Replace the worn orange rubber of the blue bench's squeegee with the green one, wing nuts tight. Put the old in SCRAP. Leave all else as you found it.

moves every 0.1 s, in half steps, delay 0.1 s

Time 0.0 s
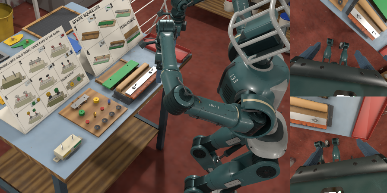C544 R549764621501600501518499598110e615696654 L529747546501600500518500598110e540717476

hold
B502502495
B509506483
B518511467
B526516451
B532519439
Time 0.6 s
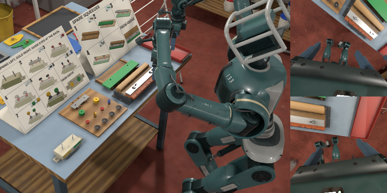C544 R549764626501600501529499596110e618696652 L521747554501600500528500596110e527717482

B536521431
B538522429
B536522432
B532519439
B526516449
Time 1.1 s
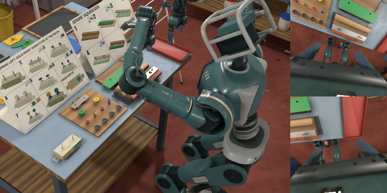C544 R551764636501600501550499587110e625696646 L508747572501600499549500587110e495717504

B519511463
B510506480
hold
hold
hold
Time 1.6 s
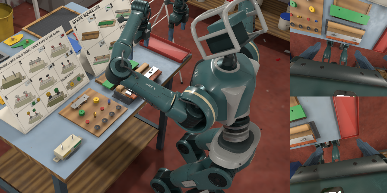C544 R553764640501600500556499583110e627696644 L506747579501600499555500583110e487717511

hold
hold
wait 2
R501500501
R503498505500502500500
R509494511500506503500
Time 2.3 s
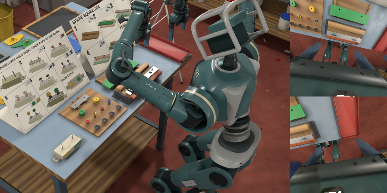C544 R554764640501600500556499583110e627697644 L505747579501600499555500583110e488717511

R514490518500508503500
R518490522500510503500e527502497
R523488526500514506500e534502495
R527486527499516507500e541508496
R532486531499516507500e544514499
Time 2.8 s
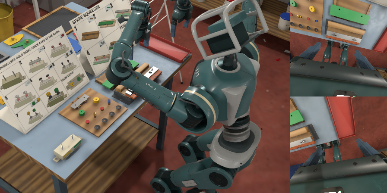C544 R558761645497600501564501577110e636698644 L505747579501600500555500583110e487717511

R535486533498518506500e547516499
R539488535496520507500e551520497
R543490533495522509500e555526498
R544494531494522510500e557534500
R544498529491520510500e557540500
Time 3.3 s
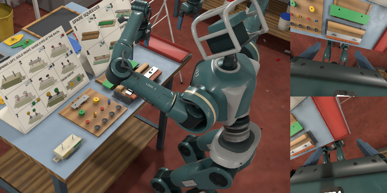C544 R568758654489599498576510564110e650705643 L505747579501600500555500583110e487717511

R543502524488520511500e552546501
R538506520488518511500e548552503
R532512515487516512500e544556505
R526518510484514512500e537562506
R519522503482512511500e528566511
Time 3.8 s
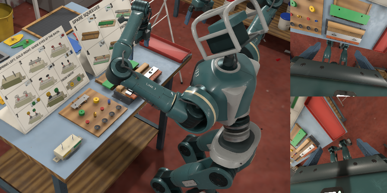C544 R578759660477597489584525549110e663720644 L505747579501600500555500583110e487717511

R510524498481508510500e519570514
R500524492481504510500e508568518
R491526486482498508500e501570520
R480524480485494508500e489572525
R472520475486492506500e475566528
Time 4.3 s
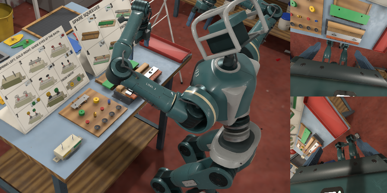C544 R578766658467591474582541540110e664738649 L505747579501600500555500583110e488717511

R464516468486490504500e466558529
R461514465487486502500e458552529
R457508461492484503500e448548531
R454502459496482502500e441536530
R452498457499480499500e437514529
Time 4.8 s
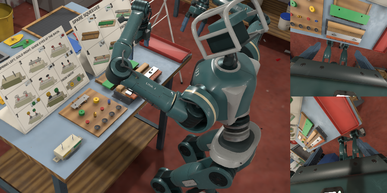C544 R568769648468586461576548544110e652752657 L505747579501600499555500583110e487717511

R455494457503478497500e436500526
R456490456507478495500e433494524
R461488457510480495500e433486521
R464486460511480494500e434478517
R469484462515482492500e437470511 Le500500500
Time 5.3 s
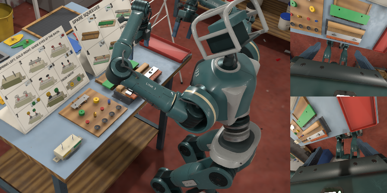C544 R556767637479590461567542561110e634749663 L505747579501600499555500583110e488717511

R473484468518484492500e445462507
R477484469519486493500e446460503
R480484474519488493500e452460500
R485484478521488492500e454458497
R486484482521490492500e460454494
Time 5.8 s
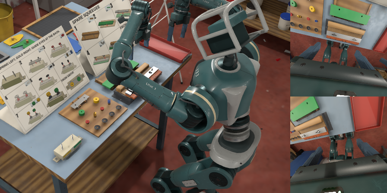C544 R550763629491596474560526575110e620738664 L505747579501600499555500583110e487717511

R489486485519492493500e467456492
R492488488518494495500e474458490
R495488490518496495500e477464490
R495488493517498496500e480468490
R496490496514498496500e484472491
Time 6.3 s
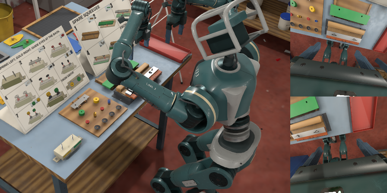C544 R548759626498600493557507582110e612728661 L505747579501600499555500583110e488717511

R497492497511498497500e488476492
R499494499507500498500e493482493
R499496499506500500500
hold
hold
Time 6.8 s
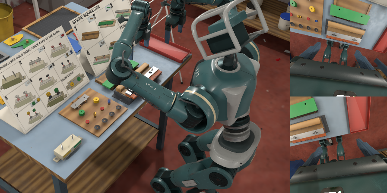C544 R547758625500600500556500583110e610724660 L505747579501600499555500583110e488717511

hold
L491508492500488500460e499492483
L479518481500470500460e499482465
L463528470500436500460e501474445
L452536460501406501460e498482436
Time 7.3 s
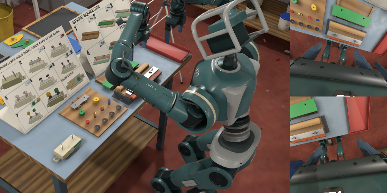C544 R547758625500600500556500583110e610724660 L502749576501600499541500591092e488714505

L451538459501392501460e494496441
L454538459501388499460e493504448
L454536462500388500460e494506452
L454536462500388500460e497504455
L451538459501392501460e499506453
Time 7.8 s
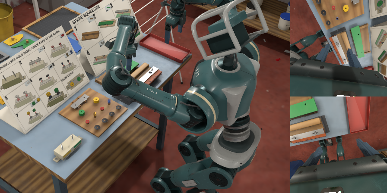C544 R547758625500600500556500583110e610724660 L489761565501600500438500578042e486714491

L448540456501394501460e497510455
R500498500 L457534461500402500466
L470526473500408500500
L479518481501400501500
L487512488501388501500
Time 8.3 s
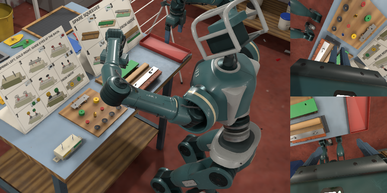C544 R547757625500600500556500583110e610724660 L479769556500600500400500497000e486716482

L490510491500384500500
R499502499500502500460 L490508494501386499500
R491510492500510500460 L491508495503384500500
R482520484500522500460 L493508493501384501500e508484497
R470534473501544499460 L493510496500386500500e510480501
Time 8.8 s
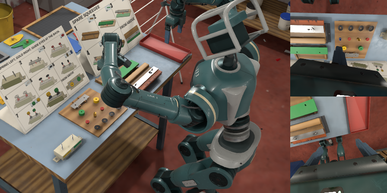C544 R546759624500600500560500580096e609724659 L477771554500600500445500417000e487714480

R461544465500562497460 L496510499501394499500e509484502
R464538471500560500460 L500512503505420488500e501500496
R473528479500550500461 L505512507511448478500
R481520483500542500500 L505512510514462472500
R481520483499540501500 L506512511515464471500
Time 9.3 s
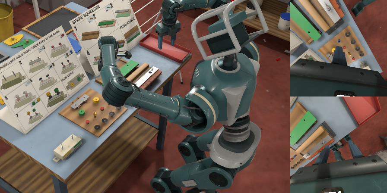C544 R538768617501600500590499543051e599723657 L477774555509599506516505401000e487715478

R482520484499540501500 L509512514518466468500
R482520484500538500500 L512508516522468466500
R485516487500532500500e484492491 L511506515519472469500
R490512491500524500500 L508504512514478475500
R493508493500520500500 L506502511512482481500
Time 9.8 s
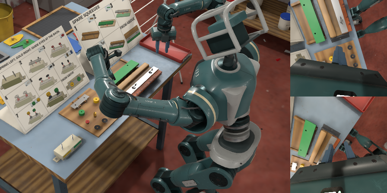C544 R534773613500600500599500511034e595722655 L479776559532591528546511412000e485723472

R491510492500520500500 L505504510512484481500
R490512491500518500500 L505504510512484481500
R490512491500518500500 L506504511512482481500
R490510491500518500500 L508502512512484481500
R490512491500518500500 L506504511512484481500
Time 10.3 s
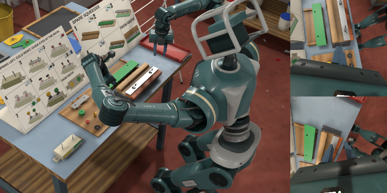C544 R531775611500600500600500493034e592722654 L480777562541580543561510422000e485728468

R488512489500518500500 L505504510512484481500
R490512491500518500500 L505504510512482481500
R490512491500518500500 L505502510512482481500
R488514489500520500500 L506504511510484482500
R484522485500526500500 L508512515512484484500
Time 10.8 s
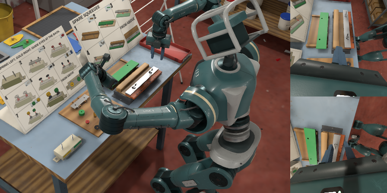C544 R528779608501600500597499477034e588722653 L482778564547567558574506433000e485733464

R481528483500534500500 L511520521512484484500e498516496
R478532480500538500500 L511524523509486484500
R479532481500538500500 L513524525508488485500
R484534485500528500500 L513526522506492490500
R487530491501516501500 L511526518
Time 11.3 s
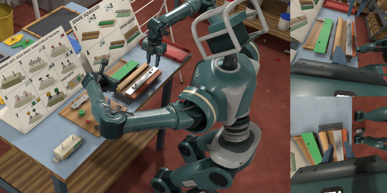C544 R523786604501600500585499448034e581724650 L485783570547555569582500443000e484738464

R494518495500508503500 L508516509
R499506499 L503506503
hold
hold
hold
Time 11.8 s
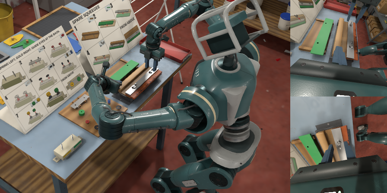C544 R522790603500600500583500444034e580725649 L486786572547554570583500444000e483739465

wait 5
R503510497 L500508503
R504518496500502500500 L500516506
R503524497e496504499 L502524510
R501524499e496504499 L502524510
R500516500 L500520506
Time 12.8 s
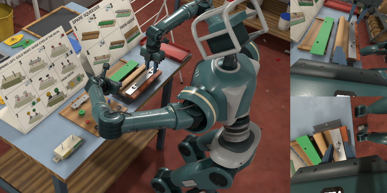C544 R523794602500600500582500443034e580726649 L486790574547554570583500444000e483741467

L500512503
L500506500
hold
hold
R500500500499500499466
hold
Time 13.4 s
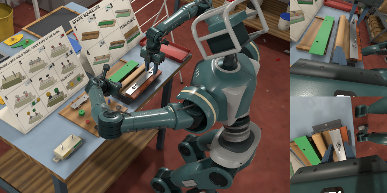C544 R523795602500600500582500443034e580727650 L486791574547554570583500444000e482741467

hold
hold
hold
hold
R500500500501500499500
